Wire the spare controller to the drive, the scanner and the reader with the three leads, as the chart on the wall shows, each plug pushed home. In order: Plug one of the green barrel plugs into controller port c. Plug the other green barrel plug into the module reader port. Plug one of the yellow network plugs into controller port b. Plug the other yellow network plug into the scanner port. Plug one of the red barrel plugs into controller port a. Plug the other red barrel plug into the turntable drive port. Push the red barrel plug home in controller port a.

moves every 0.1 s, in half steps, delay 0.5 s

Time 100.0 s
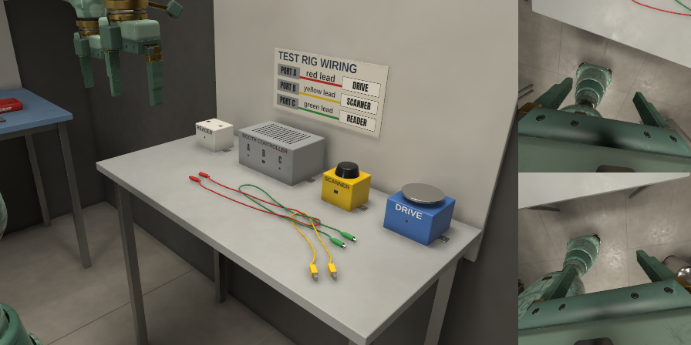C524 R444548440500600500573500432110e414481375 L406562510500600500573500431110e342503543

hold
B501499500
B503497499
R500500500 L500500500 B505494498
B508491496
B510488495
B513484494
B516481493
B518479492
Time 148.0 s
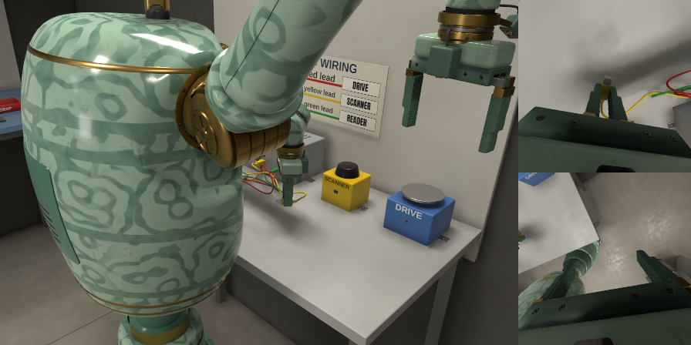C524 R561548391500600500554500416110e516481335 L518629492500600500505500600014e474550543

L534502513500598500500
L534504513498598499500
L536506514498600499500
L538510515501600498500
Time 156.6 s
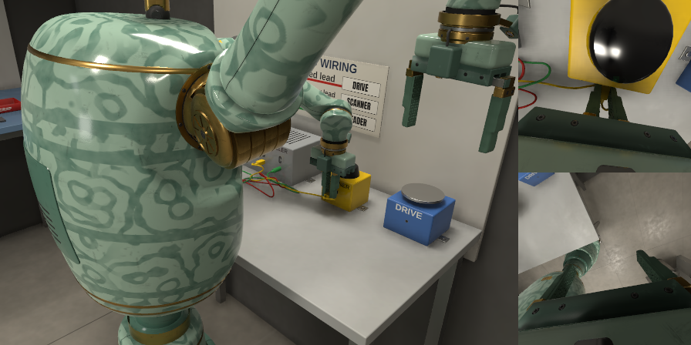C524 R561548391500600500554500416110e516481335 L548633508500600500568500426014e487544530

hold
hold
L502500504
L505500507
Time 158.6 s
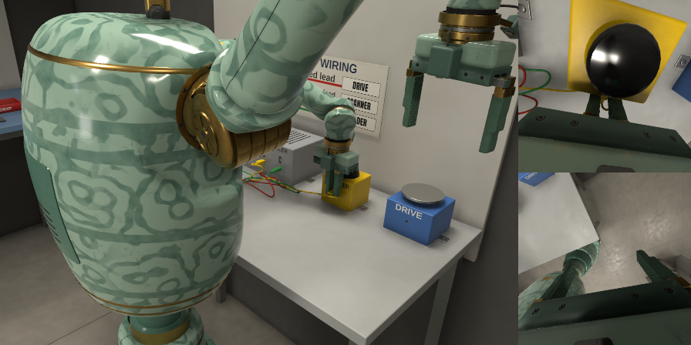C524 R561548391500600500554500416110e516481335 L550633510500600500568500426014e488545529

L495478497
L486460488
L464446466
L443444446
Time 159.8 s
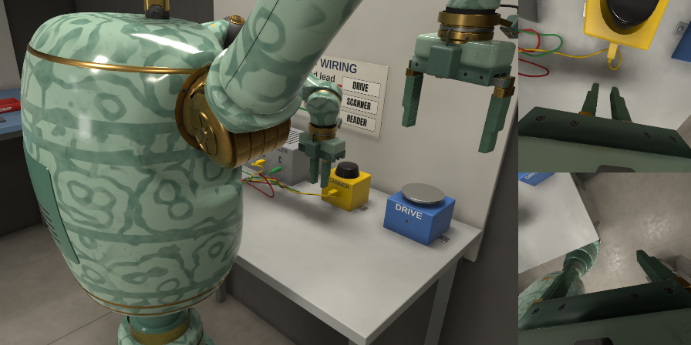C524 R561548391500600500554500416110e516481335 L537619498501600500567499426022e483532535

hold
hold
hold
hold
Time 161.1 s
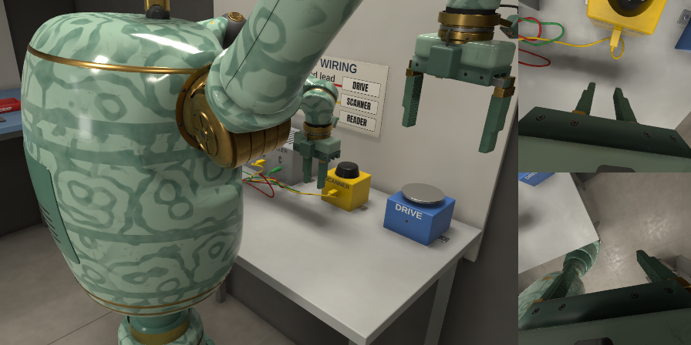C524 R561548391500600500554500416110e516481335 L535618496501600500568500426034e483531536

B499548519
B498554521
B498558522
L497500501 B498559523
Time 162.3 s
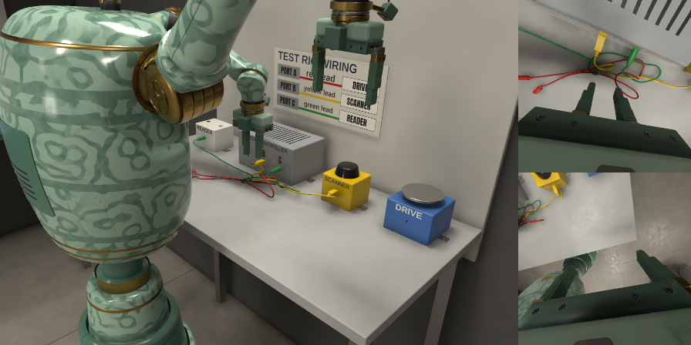C524 R534548446500600500565500424110e499481382 L494618547501600500577499436034e440531577

hold
hold
hold
hold
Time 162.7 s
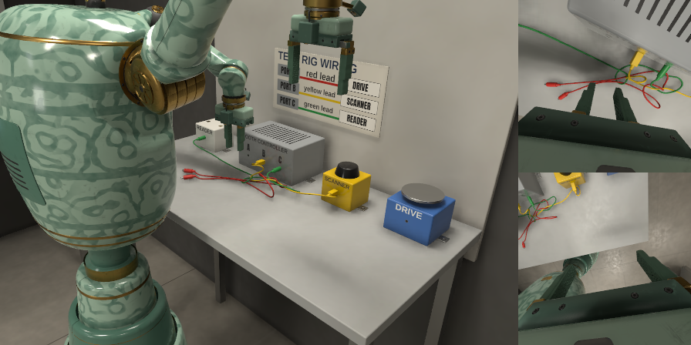C524 R526548460500600500568500426110e492481397 L483618559501600500579499439034e426531588

hold
hold
L493502500500488500500
L485506503500474500500
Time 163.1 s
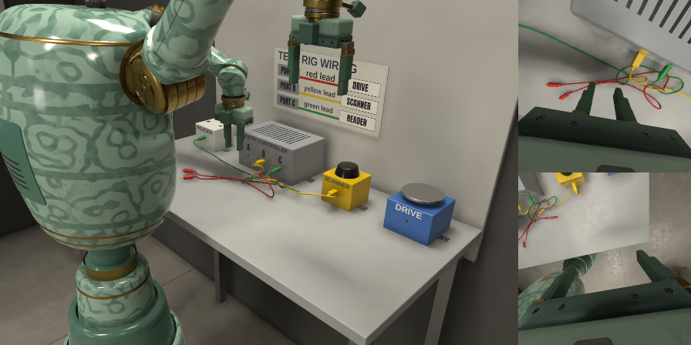C524 R526548460500600500568500426110e492481398 L483618559501600500579500439034e425531589

L473512507500452500500
L463516509500434500500
L452518512500418500500
L446518513500408500500
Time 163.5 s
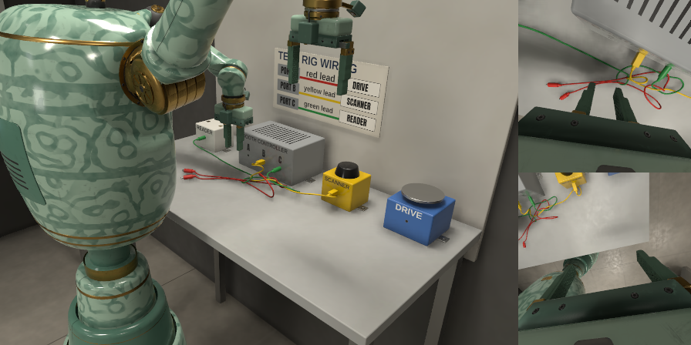C524 R526548460500600500568500426110e492481398 L483618559501600500580500439034e425531589

L441516514500402500500
L439514513500402500500
L438516515499402502500
L438522515499404502500
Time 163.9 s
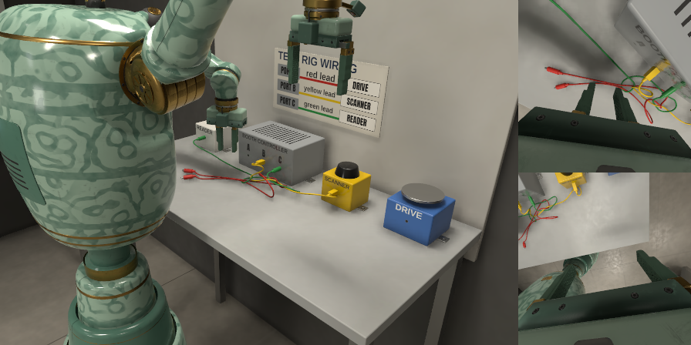C524 R526548460500600500568500426110e492481398 L477621560501600500596500473034e421533592

L441528514500412500500
L447532511500422500500
L456532509500438500500
L465528508501452503500
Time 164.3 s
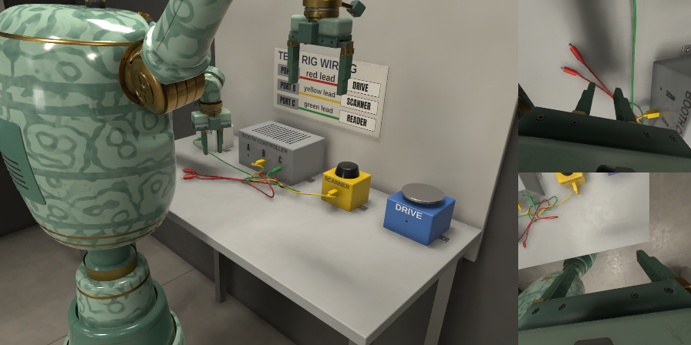C524 R526548460500600500568500426110e492481397 L464624564501600500591499541034e411536598

L479518504501472503500
L490508501500486500500
hold
hold
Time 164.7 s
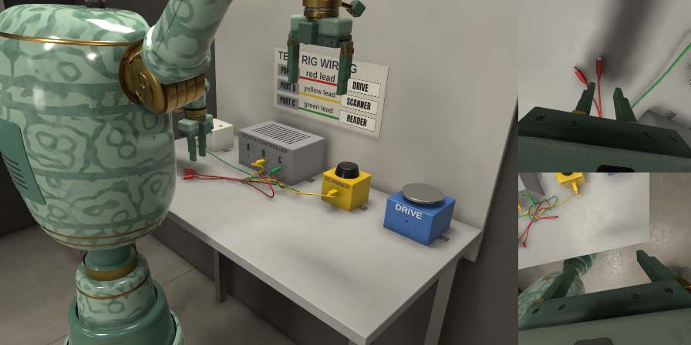C524 R526548460500600500568500426110e492481397 L452631567500600500547500588034e397545603

hold
L489508496500506500500
L482518492500512500500
L482532492500512500500
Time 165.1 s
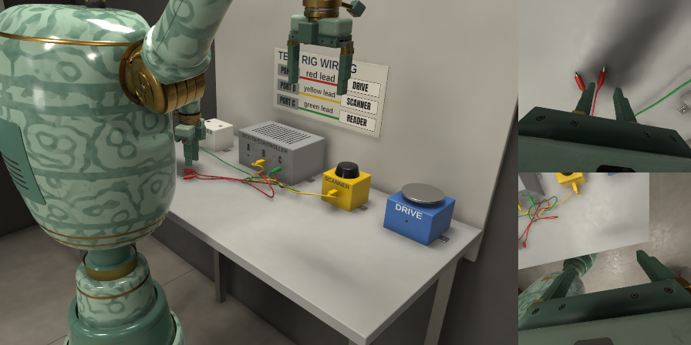C524 R526548460500600500568500426110e492481397 L449634568500600500534500594034e395547604

L490540494500508500500
L495532497
L500516500
L500504500
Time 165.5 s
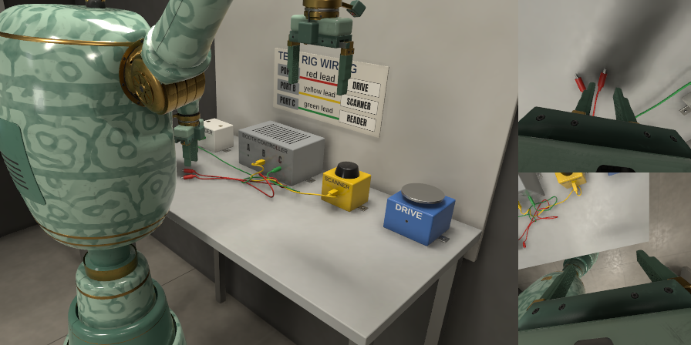C524 R526548460500600500568500426110e492481398 L447636567500600500538500592034e394548604

L498502499
hold
hold
hold
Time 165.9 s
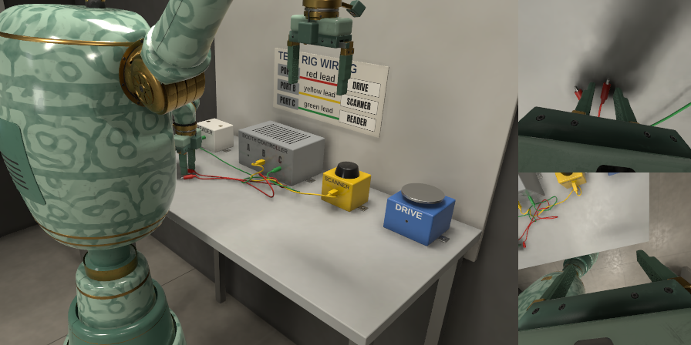C524 R526548460500600500568500426110e492481398 L446642567499600500541500591034e395551603

L500498500500500500466
hold
hold
hold
L500490500
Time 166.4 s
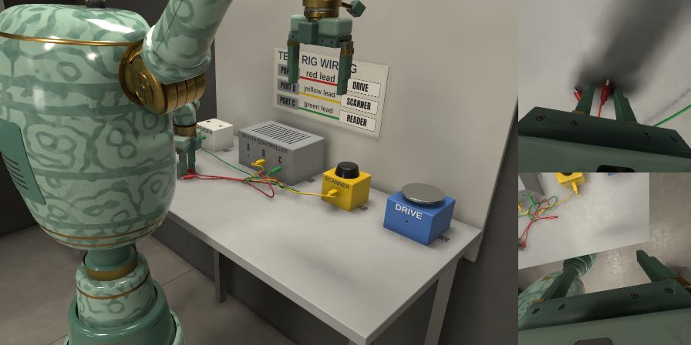C524 R526548460500600500568500426110e492481398 L446642567500600500541500591034e395552603

L500476500
L509462501500516500500
L523456500500542500500
L540460498500566500500
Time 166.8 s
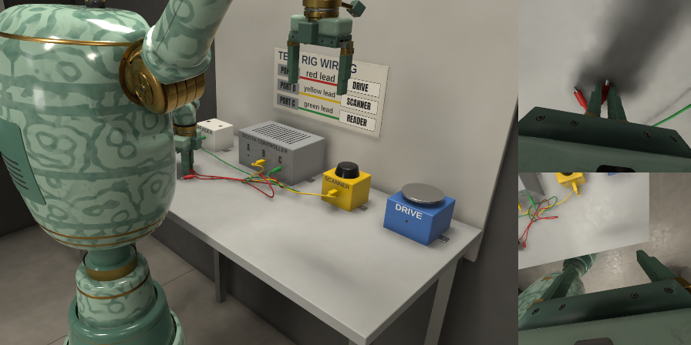C524 R526548460500600500568500426110e492481398 L446642567500600500541500591012e395551603

L552468498500584500500
L558474499500592500500
L561478498500594500500
L564484497500596500500
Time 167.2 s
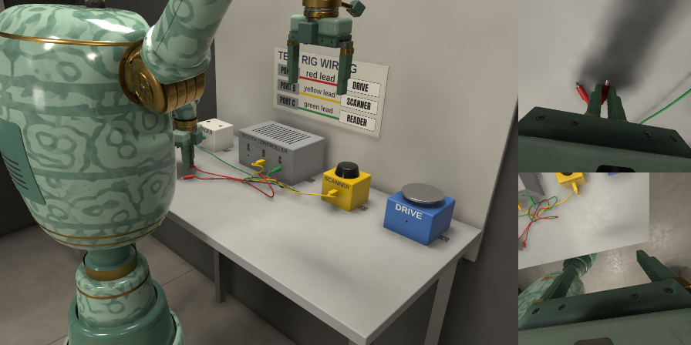C524 R526548460500600500568500426110e492481398 L447637567500600500548500588012e394549603

L565490498500596500500
L565496498500596500500
L570500499499598497500
L567508499499592497500
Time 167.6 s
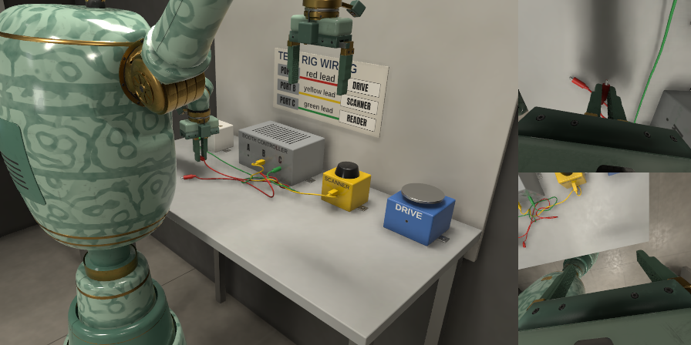C524 R526548460500600500568500426110e492481398 L458630566500600500589500545012e404541601

L563514499501582498500
L555516509501564498500
L550514522500542500500
L535510527500522500500
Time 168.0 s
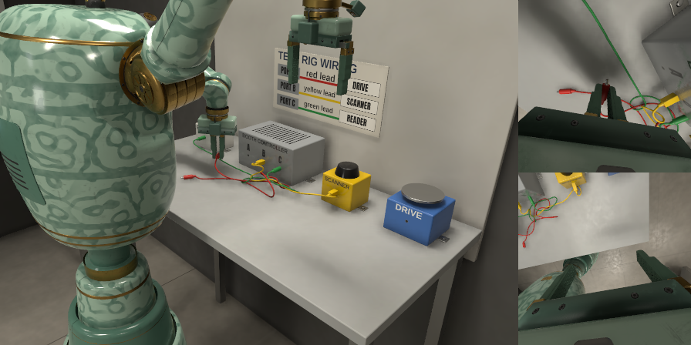C524 R526548460500600500568500426110e492481398 L474629565500600500595500469012e419537594

L520504518
L507500508
hold
hold
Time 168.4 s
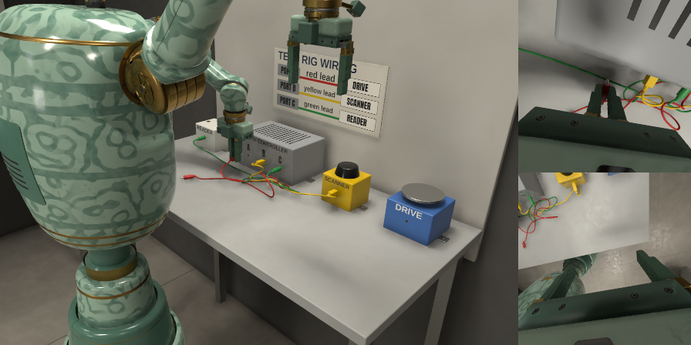C524 R526548460500600500568500426110e492481398 L485632566500600500573500431012e426539589

hold
hold
L500498500500502500500
L497498501
hold
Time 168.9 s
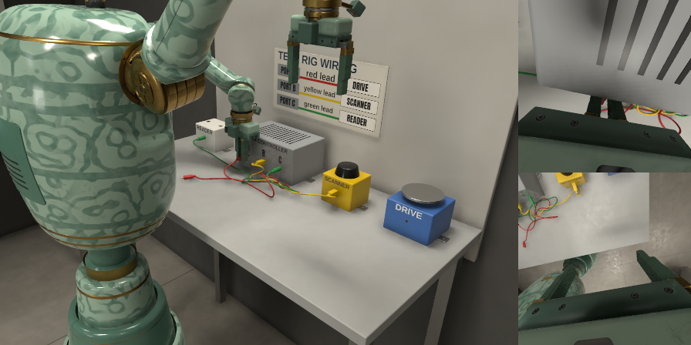C524 R526548460500600500568500426110e492481398 L488633569500600500568500427012e428541587

hold
hold
L499498506
L498498511
L499498513
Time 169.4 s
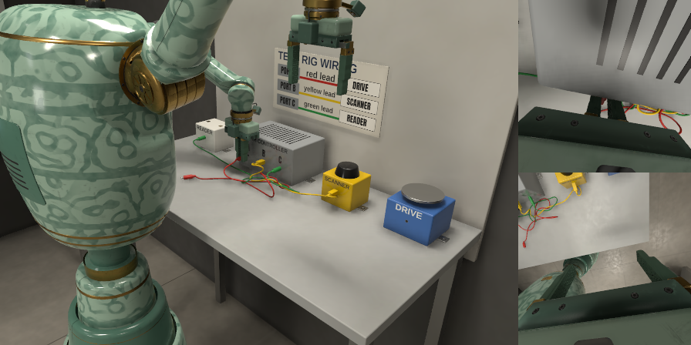C524 R526548460500600500568500426110e492481398 L488633570500600500568500426012e428541587

L500500512
L502498508
L504498505
L506498506
L506500506
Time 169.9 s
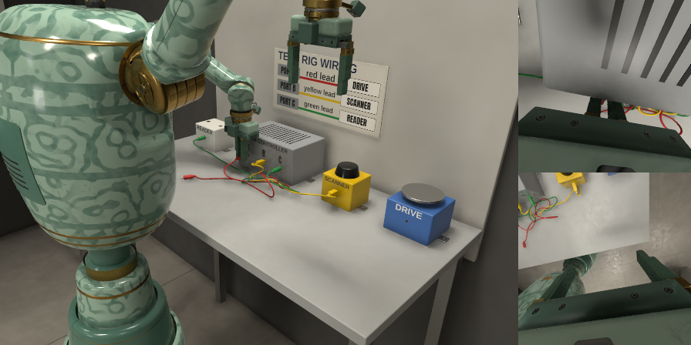C524 R526548460500600500568500426110e492481398 L488632571500600500568500426012e428541587

L506500506
hold
hold
hold
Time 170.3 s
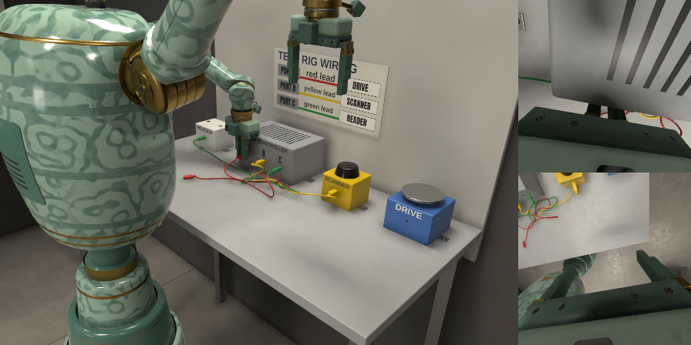C524 R526548460500600500568500426110e492481398 L489632573500600500568500426012e428541587

L505500507
L507500511
L509498512
L511498513
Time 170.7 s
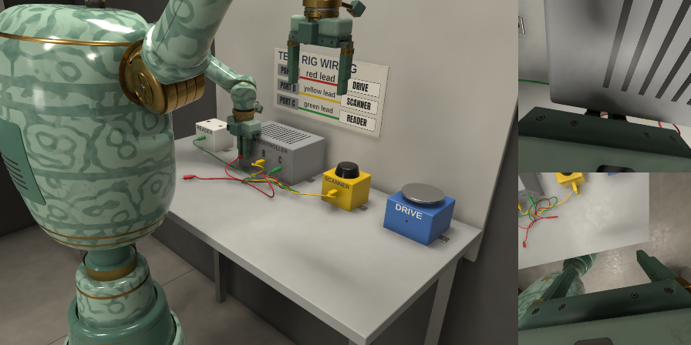C524 R526548460500600500568500426110e492481398 L490632573500600500567500426012e428542587

L511500513
hold
L506500510
L501500505
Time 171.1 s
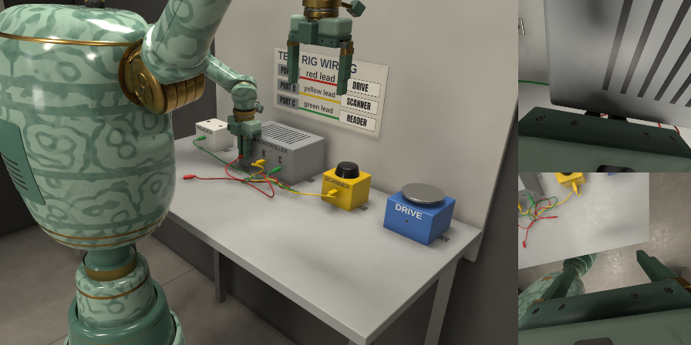C524 R526548460500600500568500426110e492481398 L490632573500600499567500426012e429542587

L500500504
L499498502
hold
L499498502
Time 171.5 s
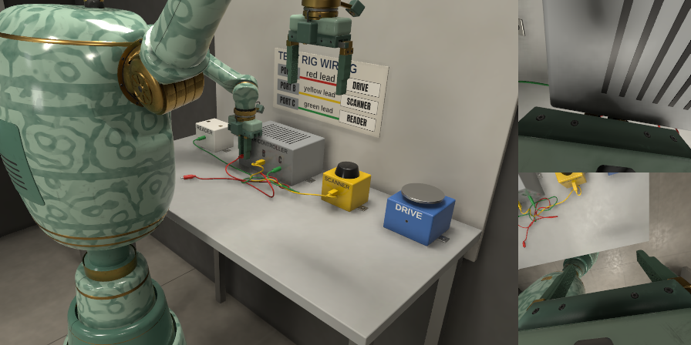C524 R526548460500600500568500426110e492481398 L490632574499600499568500426012e429543586

hold
hold
R498498499500500500460 L499498502500498500522
R498498499500500500460
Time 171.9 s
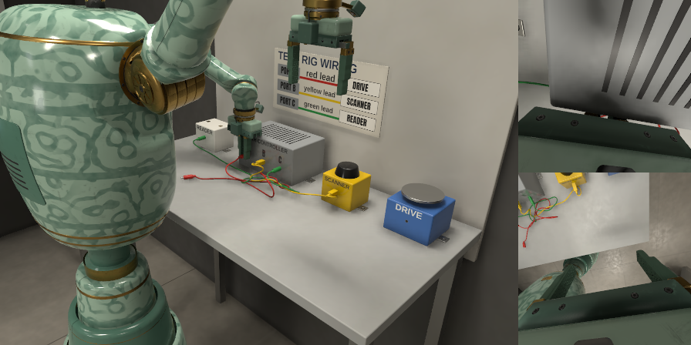C524 R526548460500600500568500426110e492481398 L490632574500600500567500426012e428542587

R500500500500500500460
R500500500500500500464
hold
hold
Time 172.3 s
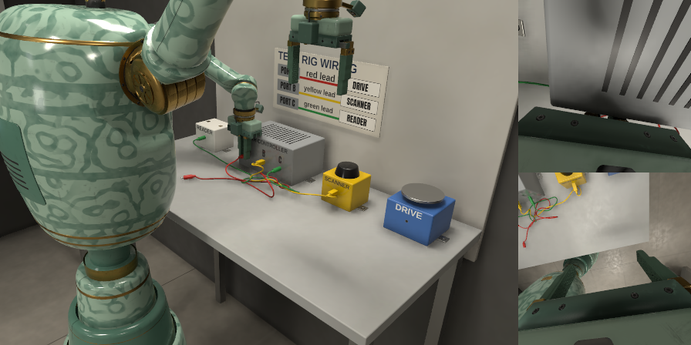C524 R526548460500600500568500426105e492481397 L490632574500600500567500426017e428542587

R501506494500496500500e508512491 L497492498
R505516484500490500500e522534474 L493476496
R513534466500478500500e532558456 L476464498500498500500
R523556448500466500500e533578443 L444462505500494500500
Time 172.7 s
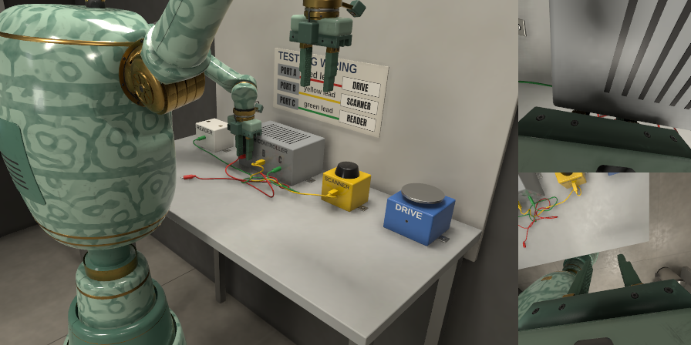C524 R526548460500600500568500426034e492481398 L490632574500600500568500427034e428542587

R528574435500456500500 L414470517500488500500
R529586429500448500500 L392482530500484500500
R527598433498436499500 L388492546500482500500
R524610442498426499500 L391496562499480502500
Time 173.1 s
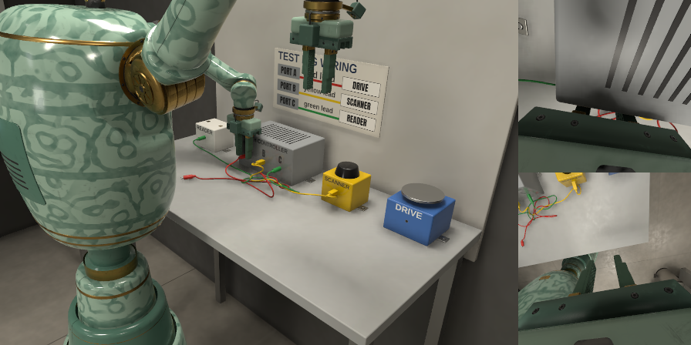C524 R527549459500600500570500429034e494484395 L490630574500600500568500427034e428540587

R509612477498422499500 L399496576499480502500e392496535
R486604520499420497500 L403496585499480502500e389506528
R462584561499426497500 L408496583499482502500e394514520
R448562590498438499500 L414498577501484503500e403516511
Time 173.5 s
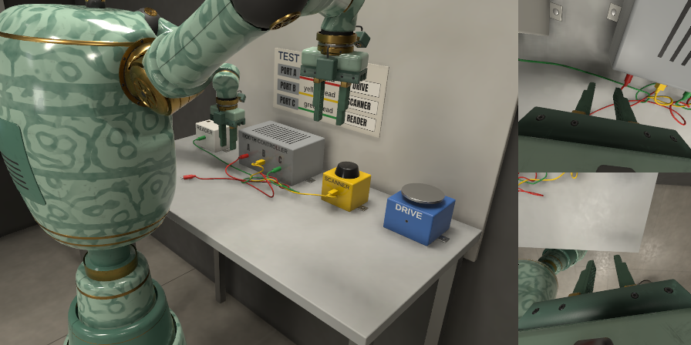C524 R532564446499600501588501452034e499503382 L474624577501600500573500432034e414533596

R440544604498448499500 L425496565502486501500
R436540606500454500500 L438496552502488501500
R432538606501456498500 L454496536500492500500e448508498
R428538604501456498500e550622621 L470496524e466514499
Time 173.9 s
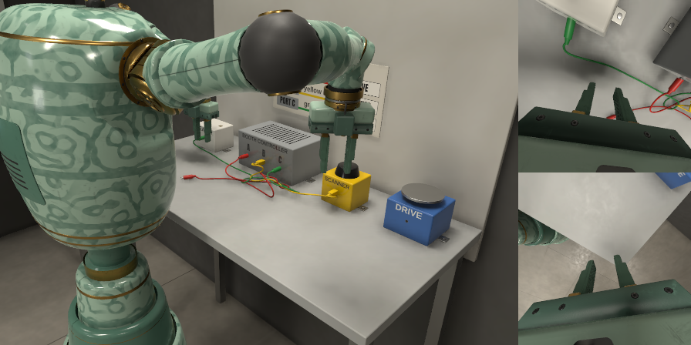C524 R533588443500600501599500511034e506524379 L451623594501600500583499444034e386532605

R424538604500456500500 L482498515499496502500e482510499
R420538599500456500500 L492500507501498503500e491504499
R416538597502456501500
R414540593502456501500
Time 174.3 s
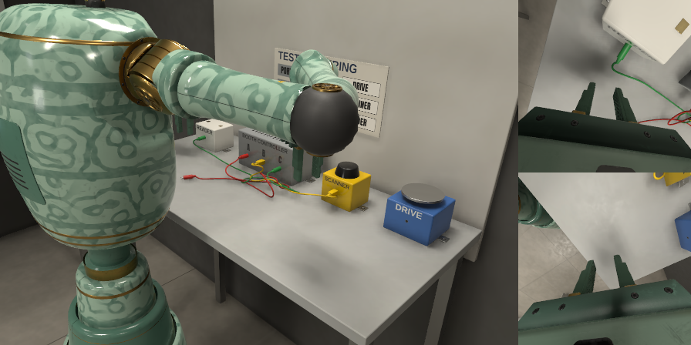C524 R523597462500600500590501543034e519545390 L438623606501600500587500451034e374533606

R412540592502456501500
R412540592502458501500e467556626
R412540592502458501500e460544622
R413540595502458501500e451538617
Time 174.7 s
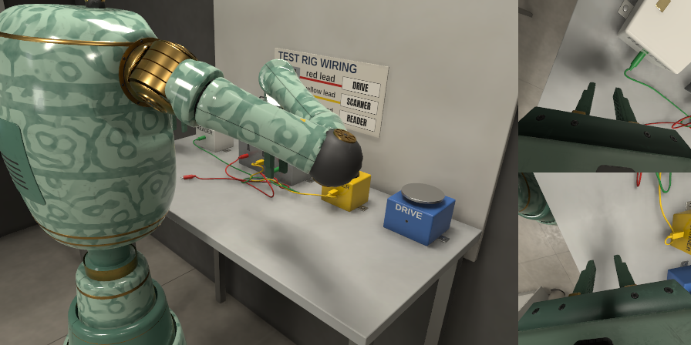C524 R508605484500600500572500569034e528567416 L434622610500600500589500454034e369535606

R416538597502460501500
R419538596502460501500e432528602
R420538599502460501500e421530593
R421540602502462501500e404536586
